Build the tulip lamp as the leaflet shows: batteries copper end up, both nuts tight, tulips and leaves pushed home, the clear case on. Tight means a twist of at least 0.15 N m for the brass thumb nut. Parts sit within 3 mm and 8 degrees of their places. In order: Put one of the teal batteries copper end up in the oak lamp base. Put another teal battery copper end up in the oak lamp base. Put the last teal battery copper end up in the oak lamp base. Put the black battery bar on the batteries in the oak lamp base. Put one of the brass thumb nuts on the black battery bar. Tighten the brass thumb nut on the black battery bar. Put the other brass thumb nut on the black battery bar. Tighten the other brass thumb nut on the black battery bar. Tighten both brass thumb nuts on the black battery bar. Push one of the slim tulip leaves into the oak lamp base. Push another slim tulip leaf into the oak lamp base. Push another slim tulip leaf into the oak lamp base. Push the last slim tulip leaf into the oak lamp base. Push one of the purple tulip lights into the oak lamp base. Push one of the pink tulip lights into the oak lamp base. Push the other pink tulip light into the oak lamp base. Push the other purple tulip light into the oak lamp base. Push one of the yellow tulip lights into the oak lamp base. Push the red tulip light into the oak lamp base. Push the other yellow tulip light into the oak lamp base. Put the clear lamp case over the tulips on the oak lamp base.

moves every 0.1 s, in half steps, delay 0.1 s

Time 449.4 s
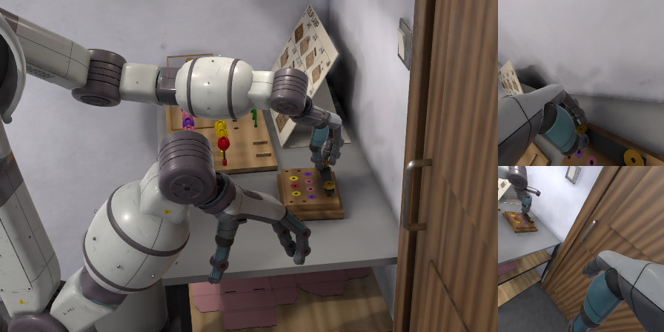C530 R494705527500600501590499543119t521487652i530630654m506630655e403735530 L535749692500600500439500421017t521462654i533425655m509423655e405690693

L500502500500508500500t501492498i500502499m500504498
L500502500500512500500t502478493i499508497m499510495
L500500498500520500500t503469489i498512495m499514494
L500500498500528500500t502473491i498510497m499513495
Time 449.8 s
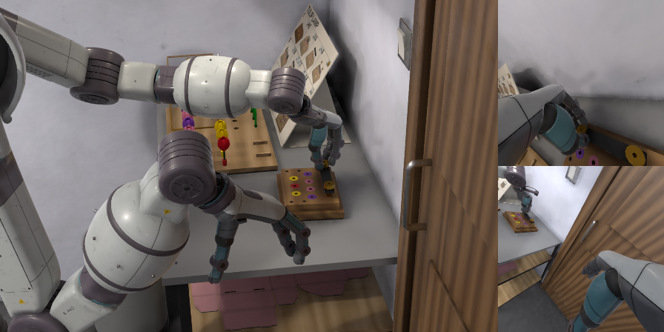C530 R494705528500600501590499543119t521487652i530630654m506630655e403735530 L535749692500600501432500427015t522460653i534427654m509424655e403690695

L502500500498532500500t502473490i498510496m499514494
L502500500498534500500t501470488i498512495m499515493
L502500500498534500500t500467487i498514495m500516493
L502500500498534500500t499468487i498515495
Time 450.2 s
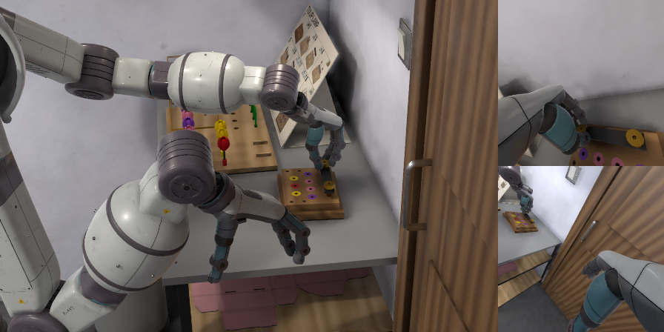C530 R493705528500600501590499543119t521487652i530630654m506630655e403735530 L535749692500600501417500445014t526459653i534425654m508425654e399688699

L502500498498532500500t497469488e488484525
L502500498498530500500
L500500500498524500500t493469488i497517494
L500500500500496500500
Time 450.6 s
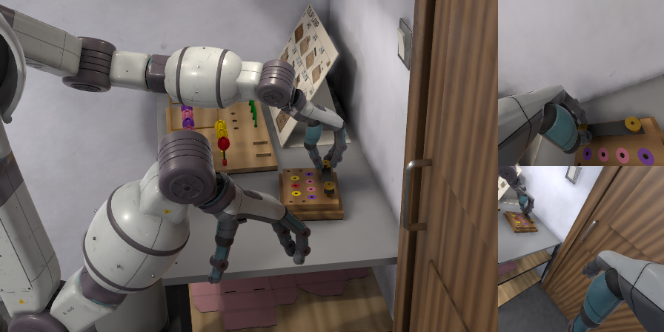C530 R494705528500600501590499543119t521487652i530630654m506630655e403735530 L535749692500600501407500462013t530459653i534424655m508427655e398686703

Lt490469487m500513493
hold
hold
Lt490469487
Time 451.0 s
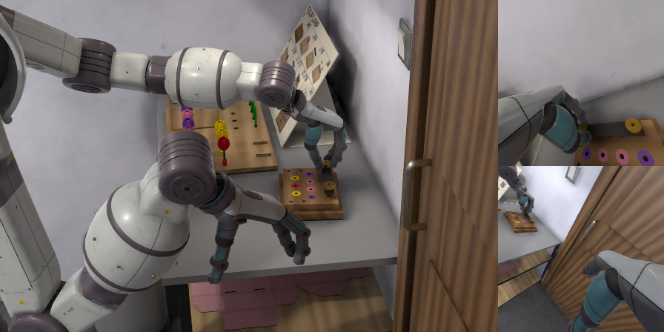C530 R494705527500600501590499543119t521487652i530630654m506630655e403735530 L535749692500600502410501457013t528459653i535424655m508426655e398687702

Lt496476491i497514495m500511494
L500500500t496490497i499505498m500504498
L500498500t500501500i500499500m500499500
hold
L500498500498504500500t499501500m500499500
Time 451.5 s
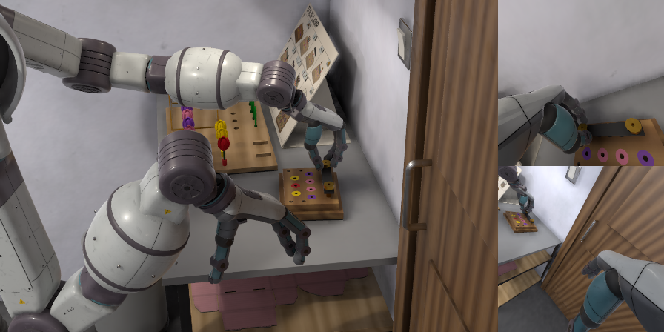C530 R494705528500600501590499543119t521487652i530630654m506630655e403735530 L535749692500600501410500457016t529461653i535422655m508425655e398687702

L500498500498516500500i500499500m500498500
L500498502496528500500t499502500i500498500m500497500
L500498502498522500500t499504500i500496500m500495500
L498500504498510500500t500505500
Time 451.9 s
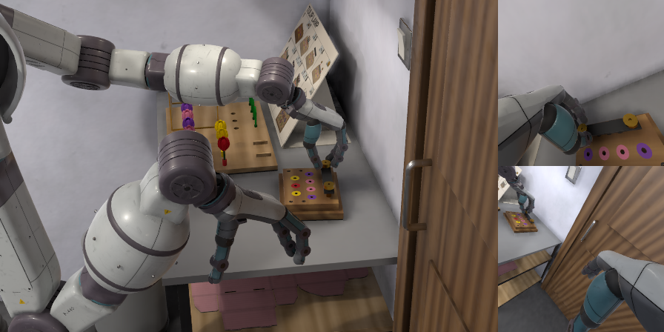C530 R494705528500600501590499543119t521487652i530630654m506630655e403735530 L535749692500600500405500470021t529463653i535420655m508422655e397685704

Lt499503500i500499500
Lt497501500i499500500
Lt495499500
Lt495499500
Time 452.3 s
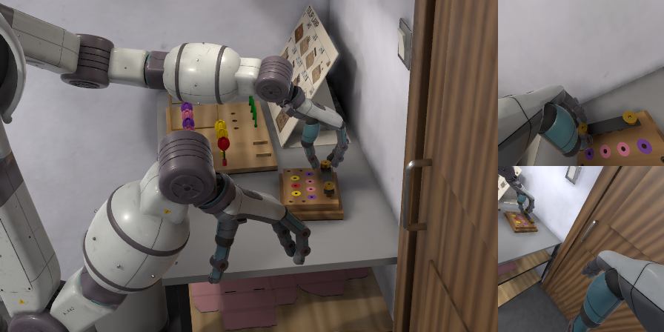C530 R494705528500600501590499543119t521487652i530630654m506630655e403735530 L535749692500600499404500471026t526465653i534419655m508420655e397685705

Lt496499500i499502500m501502500
L502500496500502500500t497496500i500506500m501506500
L505500494500506500500t498492500
L505500494500506500500t499495500i500501500m500506500
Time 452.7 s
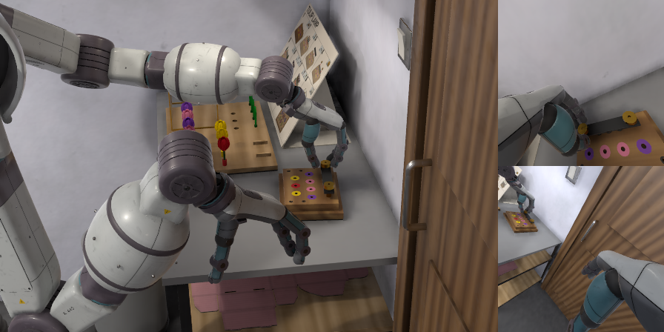C530 R494705528500600501590499543119t521487652i530630654m506630655e403735530 L536749692500600499404500473018t521462653i534422655m509424655e397685704

L502500498500506500500t500500499i500502499m500502499
L500500500500508500500t502489496i499507498m499506497
L500500500500510500500t503477492i498513496m499511495
L500500500500516500500t503476492m499511495
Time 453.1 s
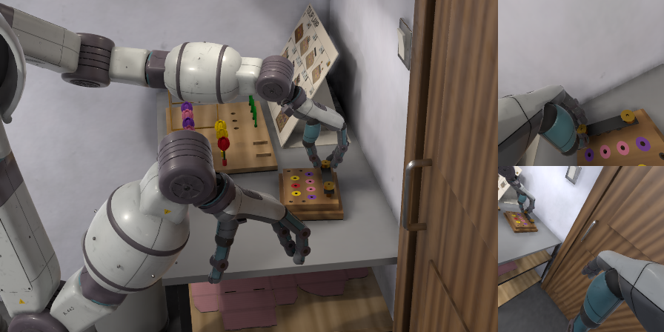C530 R494705528500600501590499543119t521487652i530630654m506630655e403735530 L536749692500600500402500478014t521460653i534425655m509426654e397684705

L500498500500520500500
L500498500500522500500t503476492i498512496
L500498500500524500500t502475491i498513496m499511495
L500498498500524500500
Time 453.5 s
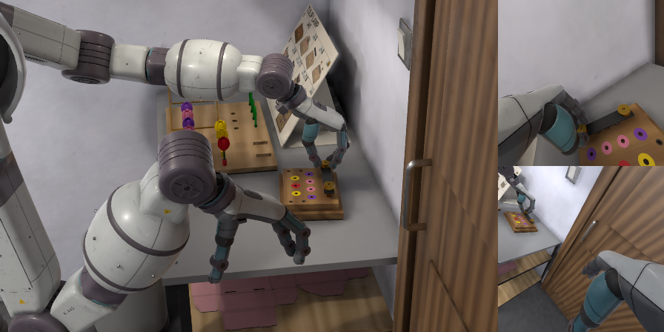C530 R494705528500600501590499543119t521487652i530630654m506630655e403735530 L536749692500600500400500494012t523459653i534425654m508428654e397682706

L502498498498524500500t501474490i497514495
L502498500498524500500
L500498500500524500500t500473490i497515495m500511495
L500498500500524500500t500470488i497516494m500512494e508486505
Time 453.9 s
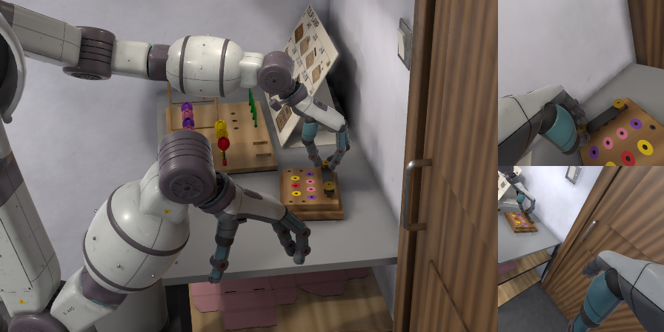C530 R494705528500600501590499543119t521487652i530630654m506630655e403735530 L536749692500600500401500511011t525458652i534425655m508429654e398680707

L500498500500524500500t499470488i497517494
L500498500500524500500t498470488
L500498500500520500500t497471488
L500500498500512500500
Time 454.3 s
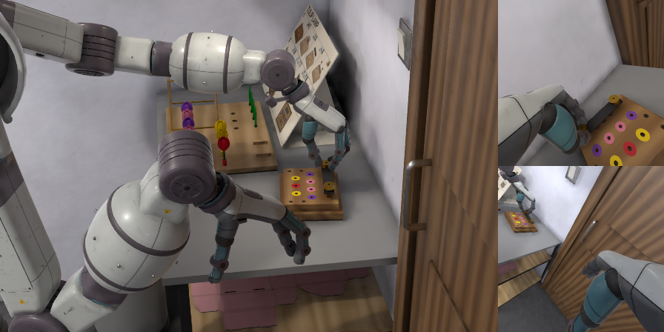C530 R494705528500600501590499543119t521487652i530630654m506630655e403735530 L536749692500600500404500527011t527458652i533423655m508430653e400679707

L500500500500500500500t494471488i498519493m500509495
hold
hold
Lt493472488
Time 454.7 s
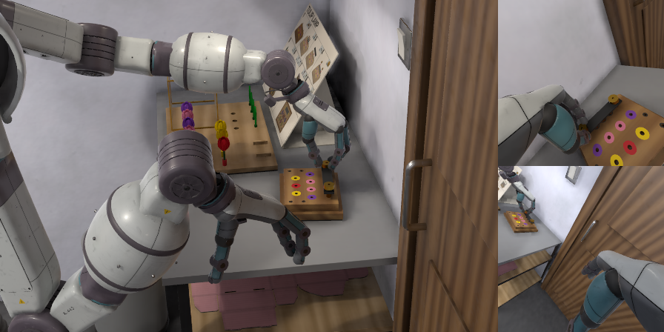C530 R494705528500600501590499543119t521487652i530630654m506630655e403735530 L536749692501600499404501526011t527458653i534424655m507430654e399679707

hold
Lt496473490i497517494m500509496
Lt496487496i499508497m500504498
Lt500501500i500501500m500501500
Li500499500m500499500
hold
L498492498t499500500i500499500m500499500
L498480498t499501500i500499500m500498500
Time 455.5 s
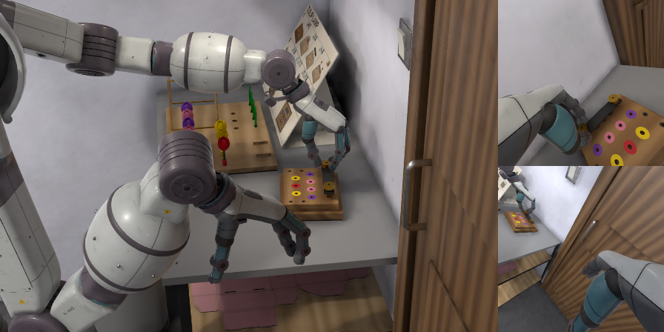C530 R494705528500600501590499543119t521487652i530630654m506630655e403735530 L536749692500600500404500527015t527460653i535422655m507428654e400679707

L501474492500496500500t498505500i499495500m500494500
L500476482500488500500t497507500i499494499m501489499
L497488470500480500500t496506500i499495499m501490500
L497494462500474500500i500498500
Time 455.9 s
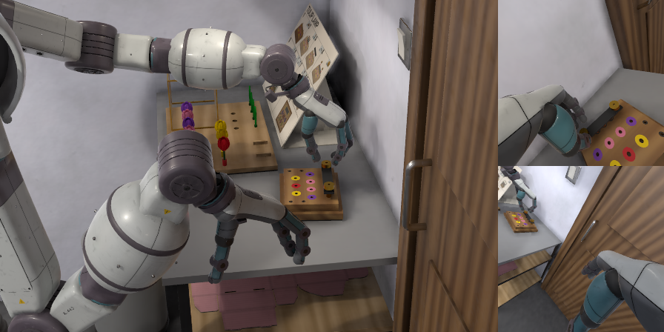C530 R493705527500600501590499543119t521487652i530630654m506630655e403735530 L536744688500600500402501519028t524466653i534417654m508418653e398678708

L498498456500470500500t497501500m501498501
L500498452500470500500i500501500
L498500452500468502500
L498500452502468502500e508516479
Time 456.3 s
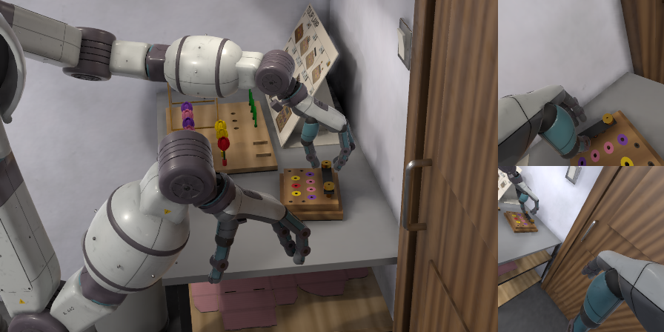C530 R494705528500600501590499543119t521487652i530630654m506630655e403735530 L536744679500600499400500497030t522467653i534417655m509416654e398682706

L500500452502468500500e512516477
L500500452502470500500
L498500456500472500500
L499498462500474500500
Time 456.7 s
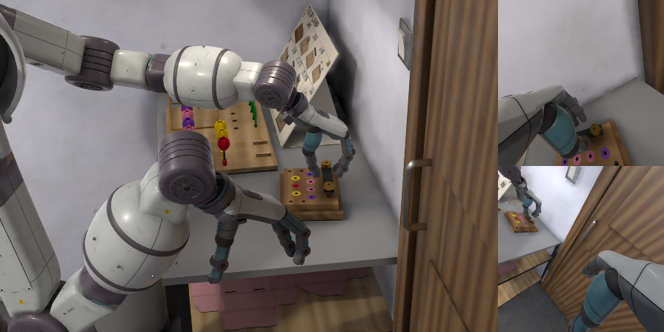C530 R494705528500600501590499543119t521487652i530630654m506630655e403735530 L535744669500600500403500475030t522467653i534417654m509416654e400686700

L500504474502480500500
L500514480502488500500
L499522490
L500524496500498502500
